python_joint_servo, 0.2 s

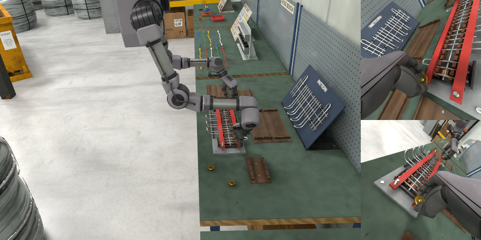R joints 13 8 73 44 -92 -100, 417 -237 59, 0 -1 -100, -13 99 -1, 20, tips 14 29 124, 22 64 125, 5 65 125, -12 43 55, -28 40 51. L joints -3 5 91 32 -61 -49, 426 230 59, 0 0 -100, -75 66 0, 20, tips 17 -30 124, 22 -66 126, 5 -63 125, -12 -43 56, -28 -40 51. Torso joints 709. Base. Camera 213 -1456 955, -5 85 -52, 100 1 -7
right.servo_j([0.225, 0.137, 1.266, 0.762, -1.610, -1.754])
right.gripper.move(0.020)
right.move_thumb(0.014, 0.029, 0.124)
right.move_index(0.022, 0.064, 0.125)
right.move_middle(0.005, 0.065, 0.125)
right.move_ring(-0.012, 0.043, 0.055)
right.move_little(-0.028, 0.040, 0.051)
left.servo_j([-0.053, 0.084, 1.580, 0.552, -1.061, -0.858])
left.gripper.move(0.020)
left.move_thumb(0.017, -0.030, 0.124)
left.move_index(0.022, -0.066, 0.126)
left.move_middle(0.005, -0.063, 0.125)
left.move_ring(-0.012, -0.043, 0.056)
left.move_little(-0.028, -0.040, 0.051)
torso.move(0.709)
base.move(0.000, 0.000, 0.000)

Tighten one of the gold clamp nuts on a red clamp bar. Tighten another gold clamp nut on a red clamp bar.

right.servo_j([0.230, 0.135, 1.263, 0.758, -1.622, -1.767])
right.gripper.move(0.006)
right.move_thumb(0.016, 0.039, 0.122)
right.move_index(0.022, 0.060, 0.124)
right.move_middle(0.005, 0.060, 0.124)
left.servo_j([-0.059, 0.080, 1.590, 0.539, -1.058, -0.836])
left.gripper.move(0.006)
left.move_thumb(0.016, -0.039, 0.122)
left.move_index(0.022, -0.060, 0.125)
left.move_middle(0.005, -0.059, 0.124)
left.move_little(-0.027, -0.039, 0.051)
